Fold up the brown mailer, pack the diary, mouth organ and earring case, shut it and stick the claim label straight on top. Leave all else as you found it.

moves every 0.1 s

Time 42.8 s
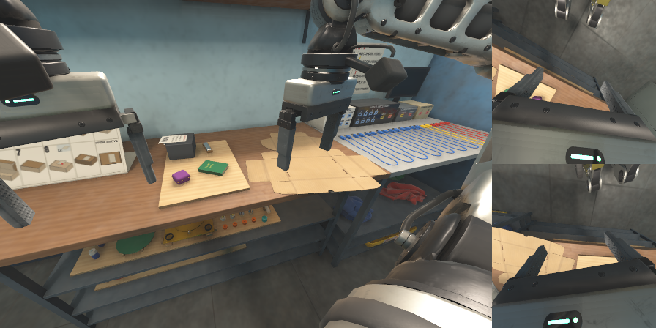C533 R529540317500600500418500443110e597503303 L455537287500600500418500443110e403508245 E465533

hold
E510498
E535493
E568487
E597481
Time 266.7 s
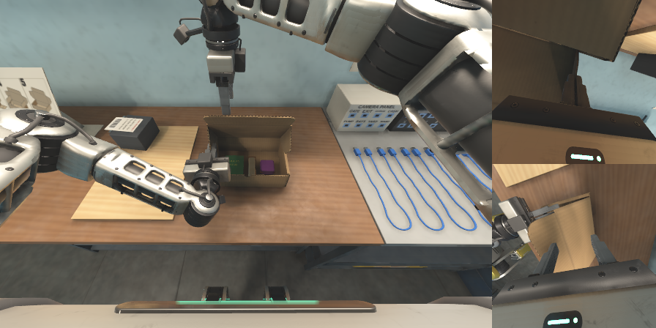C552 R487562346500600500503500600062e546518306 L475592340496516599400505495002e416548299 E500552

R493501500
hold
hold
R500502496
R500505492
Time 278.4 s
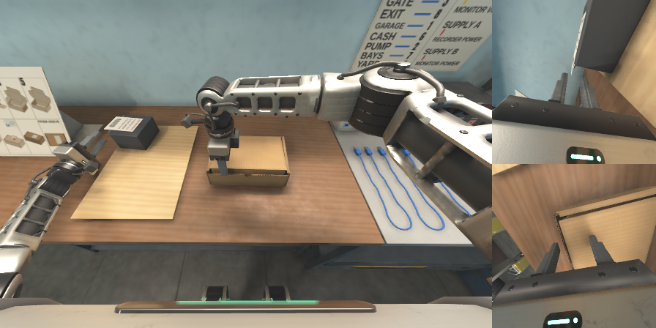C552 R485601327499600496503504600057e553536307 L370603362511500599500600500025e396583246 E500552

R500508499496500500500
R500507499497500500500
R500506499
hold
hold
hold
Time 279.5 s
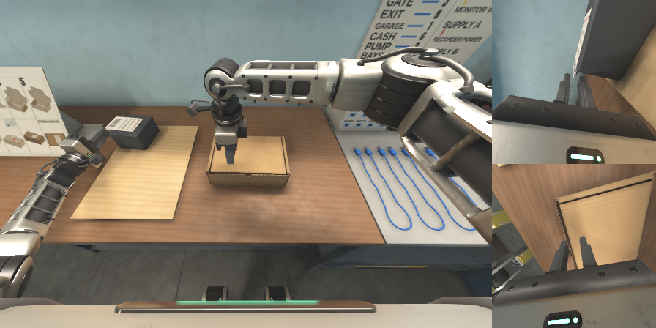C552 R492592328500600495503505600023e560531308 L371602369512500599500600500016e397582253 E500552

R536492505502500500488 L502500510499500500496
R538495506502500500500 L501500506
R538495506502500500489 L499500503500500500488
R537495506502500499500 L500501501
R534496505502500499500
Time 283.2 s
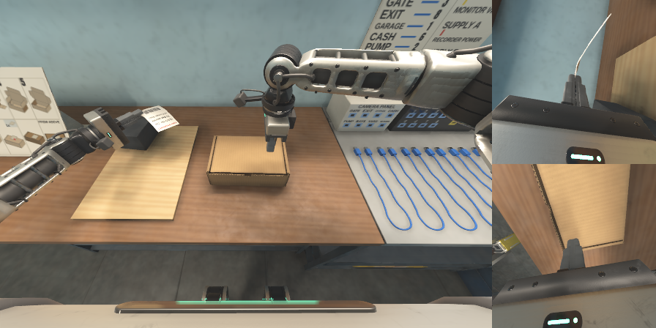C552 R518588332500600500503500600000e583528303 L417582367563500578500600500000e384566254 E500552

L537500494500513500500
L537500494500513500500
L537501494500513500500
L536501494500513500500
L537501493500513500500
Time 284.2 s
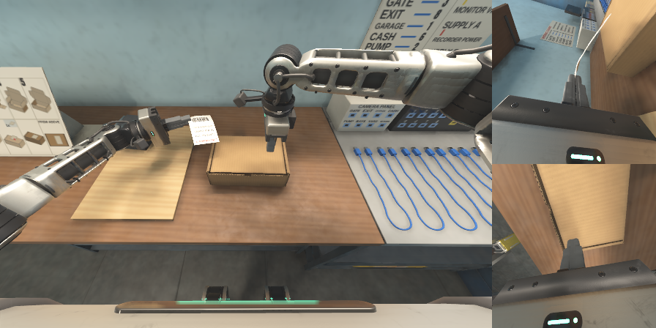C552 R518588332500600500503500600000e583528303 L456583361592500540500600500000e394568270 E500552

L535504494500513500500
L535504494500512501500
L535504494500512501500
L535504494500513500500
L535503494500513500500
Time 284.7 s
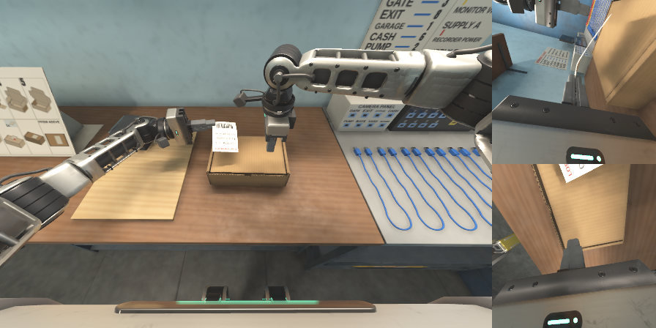C552 R518588332500600500503500600000e583528303 L478586357599500514500600500000e406569281 E500552

L534503493500512500500
L532504494500512500500
L520503496
L506500499500502500500
hold
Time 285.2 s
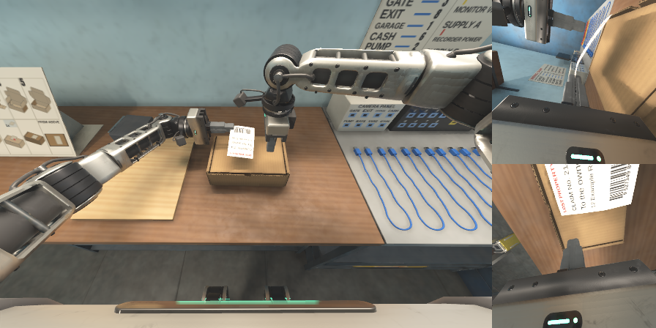C552 R518588332500600500503500600000e583528303 L491587355600500498500600500000e416569288 E500552

hold
L501508501
L501515501
L501517500500499500500
R498500500 L500516500
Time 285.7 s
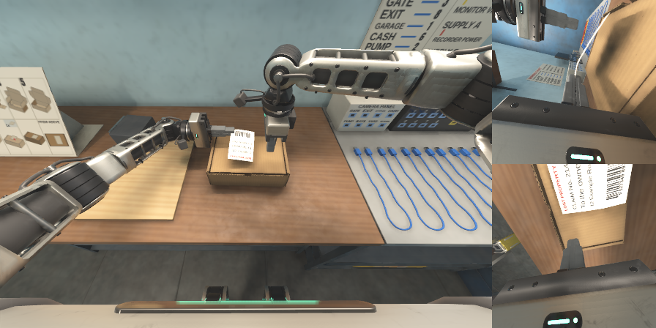C552 R518588331500600500503500600000e583528302 L491592355600500498500600500000e419570289 E500552

R489502501 L500514500
R480504502 L500512500
R476505502 L500510500
R475506501 L500507500
R476509501 L500505500
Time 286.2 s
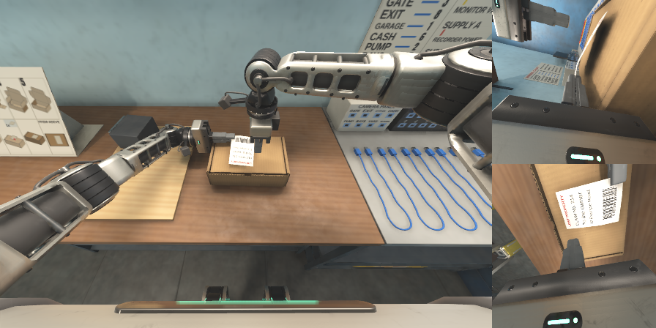C552 R509590332500600500503500600000e574530306 L491598355600500499500600500000e423571290 E500552

R477511502 L500504500
R479514502 L500503500
R482515501
R490509500
R497503500 L500500500500499500500
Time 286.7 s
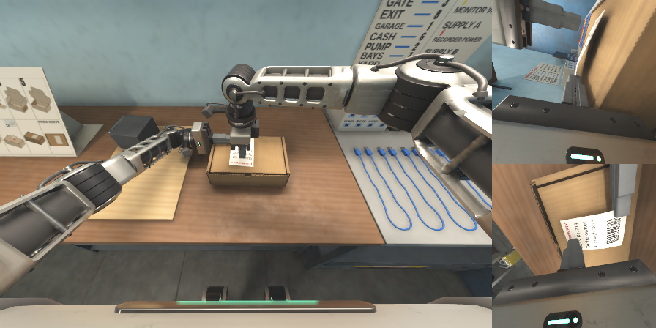C552 R498597333500600500503500600000e564533307 L491600355600500499500600500000e424572290 E500552

hold
L500500500
hold
hold
L500499500
L501499500
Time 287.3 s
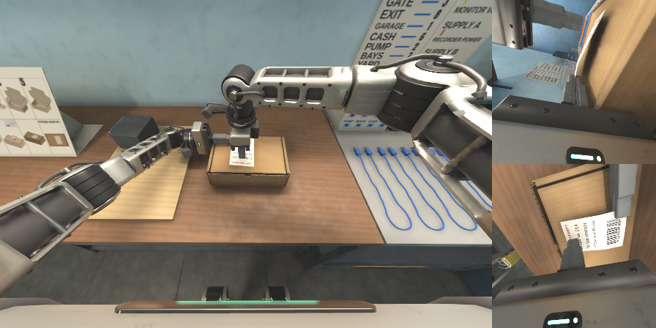C552 R498597333500600500503500600000e564534307 L491599355600500499500600500000e423572289 E500552

hold
hold
hold
R500507500
R499514501
R499516501
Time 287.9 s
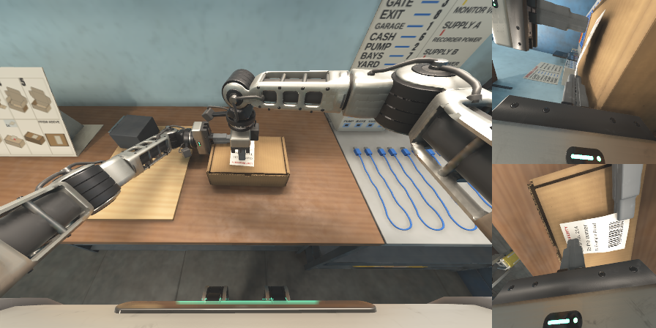C552 R498599333500600500503500600000e564535307 L491599355600500499500600500000e423572289 E500552

R500514500
R500511500
R500507500
R500505500
L500499501
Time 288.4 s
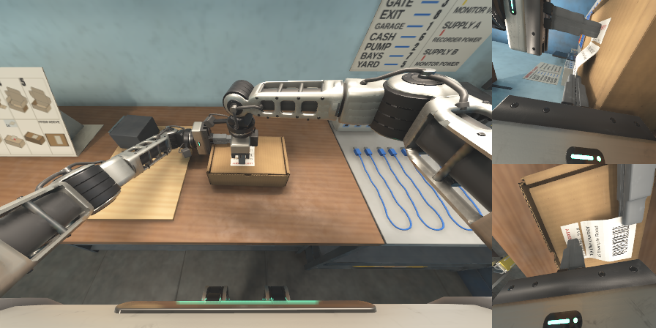C552 R497605333500600501503499600000e563538307 L491600355600500499500600500000e424572289 E500552

R500503499
hold
hold
L500498501500500500514
L500497500500500500510
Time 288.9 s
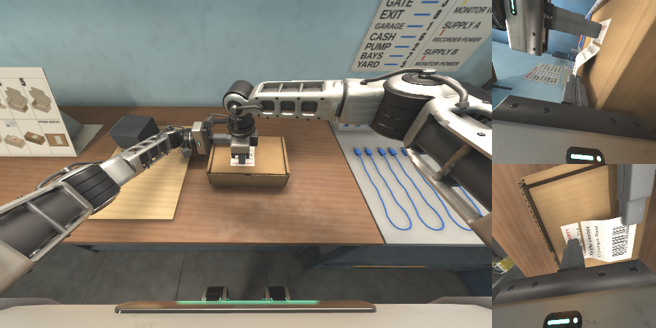C552 R497605333500600501503499600000e563538307 L491599355600500499500600500004e423572290 E500552

L499497499
L497499499
L491499500
L484499501499500500504
L479497501
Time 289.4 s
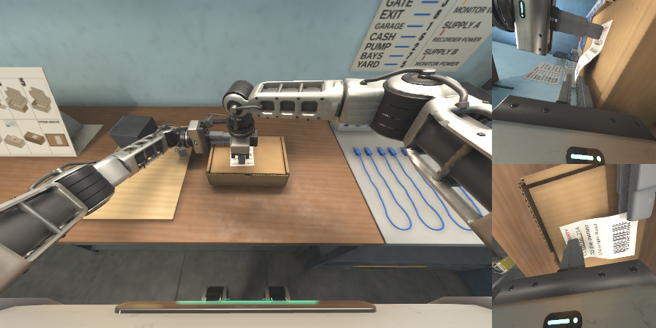C552 R497605333500600501503499600000e563538307 L488598355600500499500600500014e420571289 E500552

L477493499500499500506
L476488495500498503500
L477484491500496505507e461497478
L478482489500495506500
L477482488499495507506
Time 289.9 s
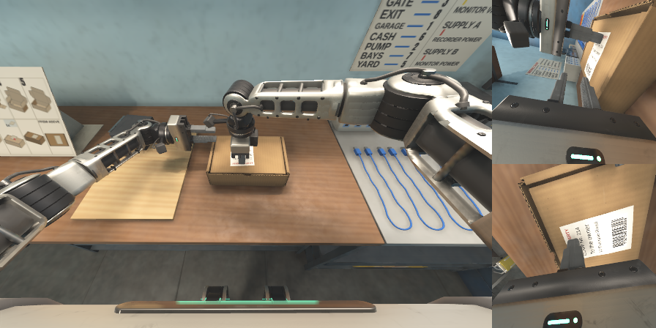C552 R497605333500600501503499600000e563538307 L475591351600507505493600500027e404569280 E500552

L477481489499495507500e464480480
L477481490500495506507e466470484
L477481490500495506500e468463486
L479483490499496506500e473464487
L487490493499498504500e485479492
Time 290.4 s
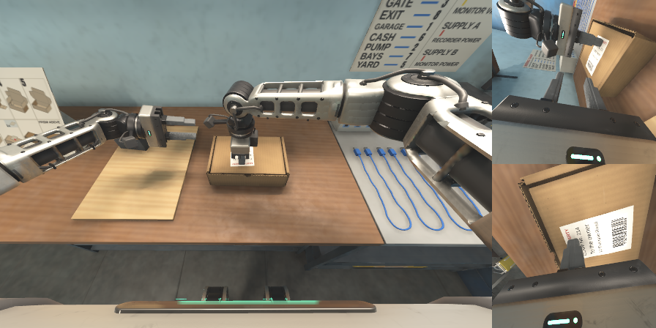C552 R497605333500600501503499600000e563538307 L464582346597519514481598497040e386553271 E500552

Le495494497
L500500501500500500500
L500500501
hold
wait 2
L500501500
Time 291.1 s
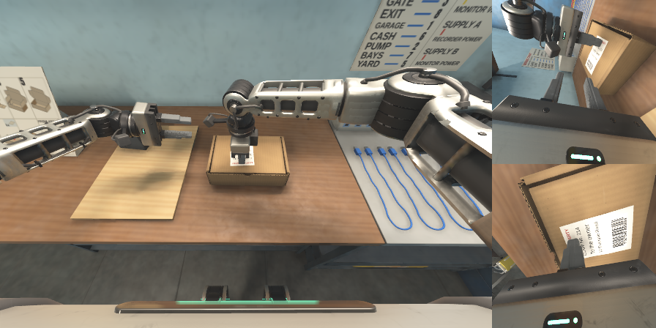C552 R497605333500600501503499600000e563537307 L461579345597521515479598497040e384550270 E500552

hold
hold
hold
R501503499499501500500
R501503499499503500500
R501503499500504500500
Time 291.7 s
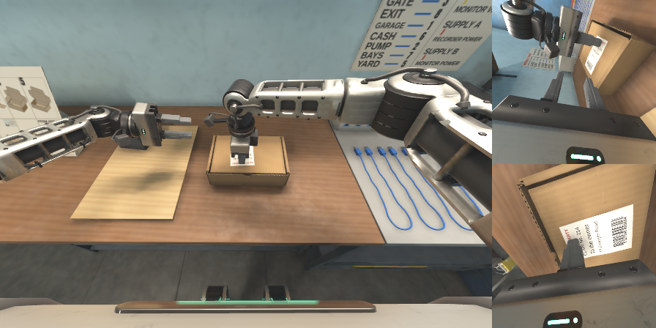C552 R497604333500600500505500600000e563537307 L461579344597521515479598497040e384550270 E500552

R501503499500504500500
R501503499499503500500
hold
hold
R501497501
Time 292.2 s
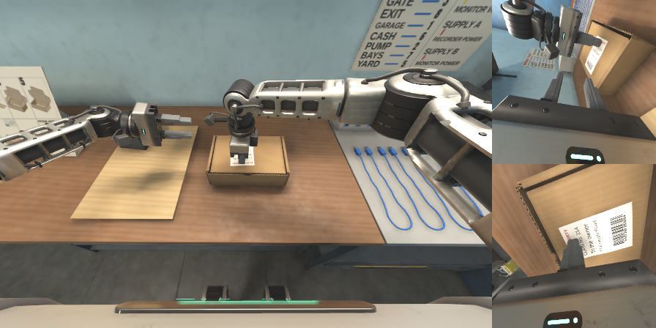C552 R497604333499600500509500600000e564537307 L461579344597521515479598497040e384550270 E500552

R500491504
R499487513
R498488522
R497493531
R498499535
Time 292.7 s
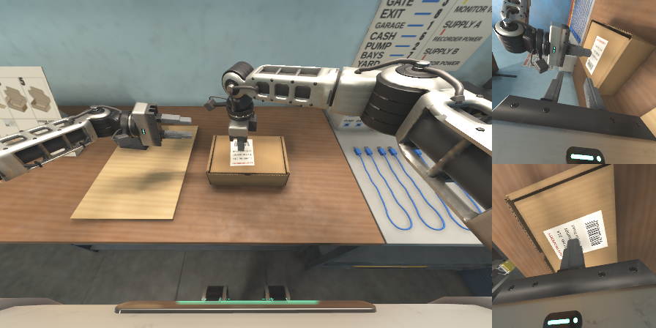C552 R497600343500600500509500600000e559535307 L461579344597521515479598497040e384550270 E500552

R498505531
R499509523
R500509513
R500508505
R499506501
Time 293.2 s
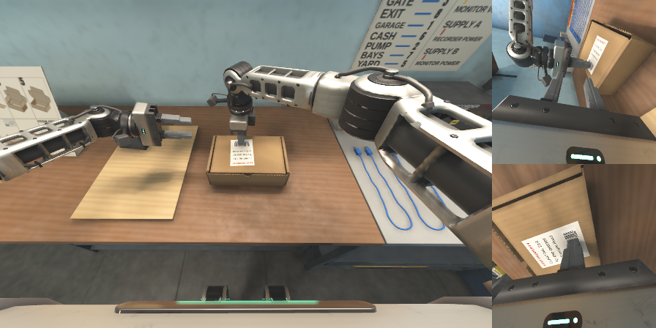C552 R496604353500600500509500600000e550538307 L461579344597521515479598497040e384550270 E500552

R500503500
R501501500
R503501500
R504501500
R504501500
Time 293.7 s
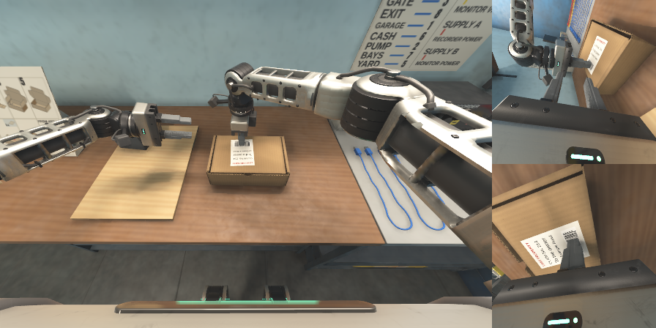C552 R497604353499600500509500600000e551538307 L461579344597521515479598497040e384550270 E500552

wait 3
R500502500
R500503500
R500504500
R500503500
R500498499
R500492497
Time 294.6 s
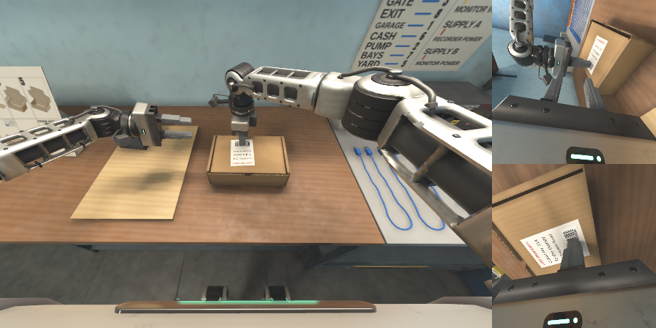C552 R497603353500600500509500600000e552538307 L461580344597521515479598497040e384550270 E500552

R500489490
R500491483
R500498481
R500505483
R500509488
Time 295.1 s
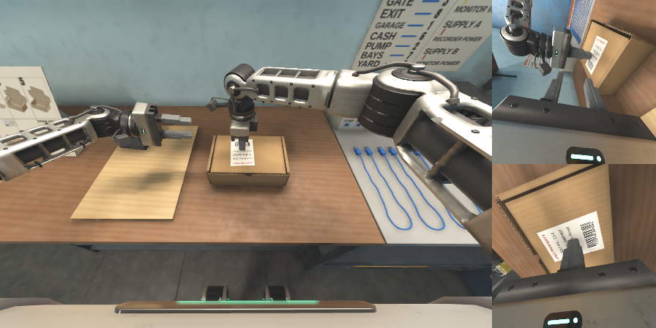C552 R497602344500600500509500600000e558536307 L461579344597521515479598497040e384550270 E500552

R500510495
R501508499
R500506500
hold
hold
hold
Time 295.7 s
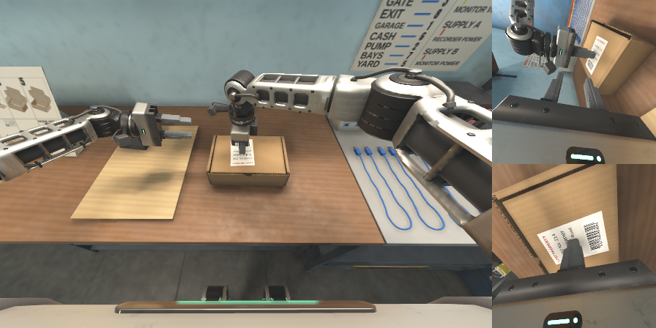C552 R498604344500600500509500600000e559538307 L461579344597521515479598497040e384550270 E500552

R500497500
R501488500500500500517
R501473500
R503462498500500500525 L499499499500500500506
R513462495501499500500 L495497496500498501500
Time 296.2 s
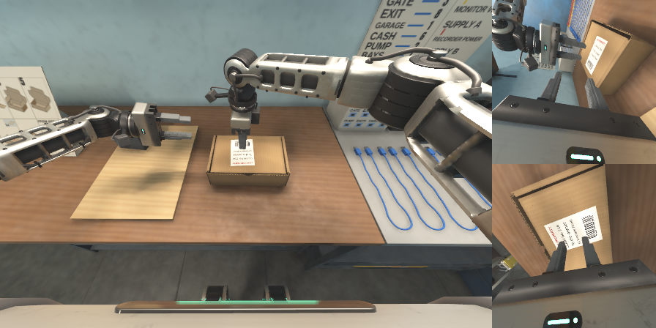C552 R499591343499600501508499600031e561532307 L461579344597521515479598497046e384550270 E500552

R524468491502499500509 L491495493499495502505e489486487
R532475488502499500500 L489494492499494502500e487481485
R537481487502499499508 L488494492500494503506e487482485
R539485487502499499500e540488488 L488494492499494503500e488484484
R539484487502499500508 L489493491499494502505e490484484
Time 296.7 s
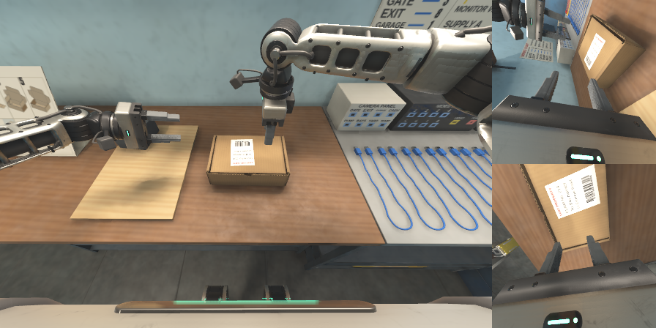C552 R518579336500600506507494600056e581524303 L455576340593526526475597492063e378542262 E500552

R538484486502499500500 L489494491499494502500e491483485
R538485486502499499508 L489494492499495502506e492484485
R538485487502499499500 L488493492499495503500e493484484
R538484487502499500508 L488493491499494503506e493483484
R539485487502499500500 L489494491500494502500e494484484
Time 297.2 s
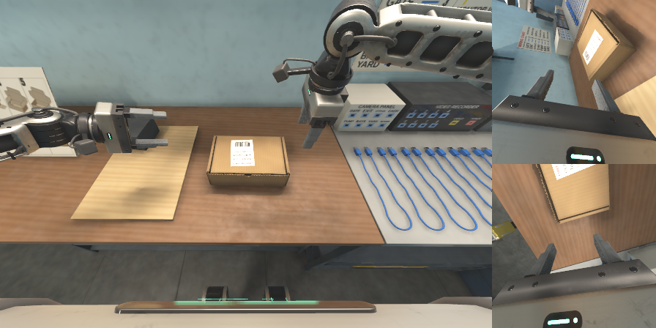C552 R539571329500599511505489599072e602520292 L448572335588531536472595488074e373533253 E500552

R538485487502498499508 L490494492500495502506
R532487489 L491495493499496502500
R526490491501499500500 L492496494499496502500
R523491493 L492496495500496502500
R516494495501500499500 L495497496
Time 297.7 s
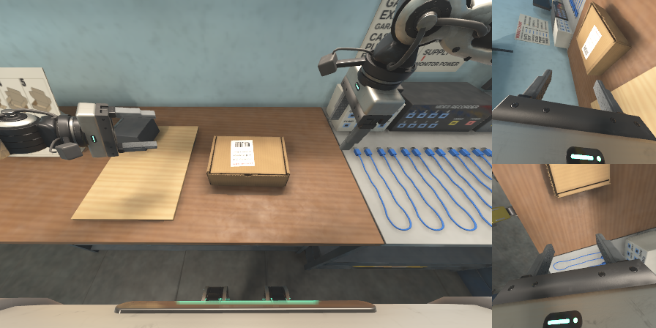C552 R555565323500599514502486599080e615519278 L443570331584534543470594485080e371527245 E500552

R506497498
R500500500500500500500 L499501500499500500500
hold
hold
R500500500
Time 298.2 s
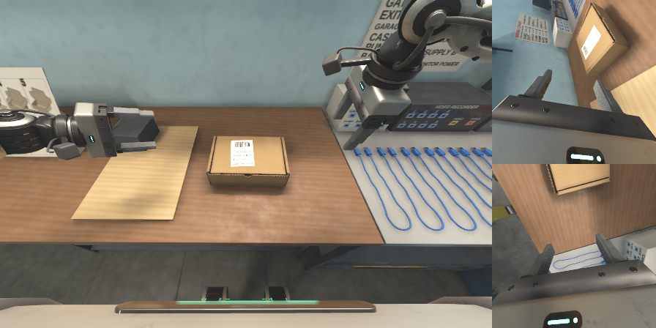C552 R556565323500599514502486599080e616519277 L443570331584534542470594484080e371526245 E500552

R500500500
hold
hold
hold
hold
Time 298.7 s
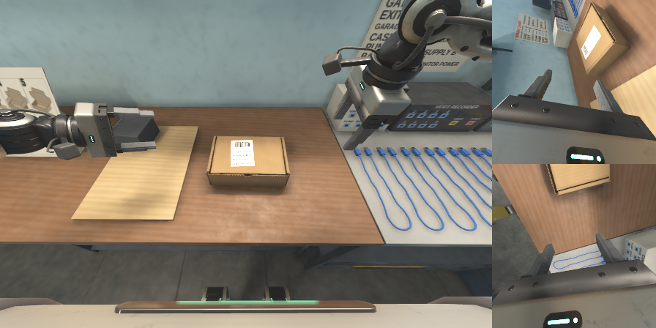C552 R556565323500599514502486599080e616519277 L443570331584534542470594484080e371526245 E500552

done
